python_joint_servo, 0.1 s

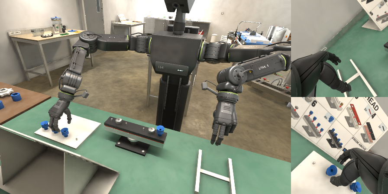R joints 99 55 -121 84 67 -39 52, 624 -349 69, 0 -1 -100, 100 -10 1, 46, tips 13 10 104, 19 69 105, 5 69 105, -9 34 55, -18 33 50. L joints 117 61 -121 116 64 -59 66, 533 252 169, 0 0 -100, -100 -4 0, 66, tips 12 0 105, 20 -78 106, 5 -79 105, -8 -34 55, -18 -33 50. Torso joints 696. Base. Camera 1001 158 537, -82 -29 -50, -36 93 5
right.servo_j([1.735, 0.955, -2.107, 1.473, 1.168, -0.685, 0.901])
right.gripper.move(0.046)
right.move_thumb(0.013, 0.010, 0.104)
right.move_index(0.019, 0.069, 0.105)
right.move_middle(0.005, 0.069, 0.105)
right.move_ring(-0.009, 0.034, 0.055)
right.move_little(-0.018, 0.033, 0.050)
left.servo_j([2.041, 1.061, -2.107, 2.028, 1.119, -1.030, 1.157])
left.gripper.move(0.066)
left.move_thumb(0.012, 0.000, 0.105)
left.move_index(0.020, -0.078, 0.106)
left.move_middle(0.005, -0.079, 0.105)
left.move_ring(-0.008, -0.034, 0.055)
left.move_little(-0.018, -0.033, 0.050)
torso.move(0.696)
base.move(0.000, 0.000, 0.000)

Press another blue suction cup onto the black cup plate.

right.servo_j([1.722, 0.948, -2.107, 1.471, 1.152, -0.678, 0.920])
right.move_middle(0.006, 0.068, 0.105)
left.move_little(-0.018, -0.033, 0.049)
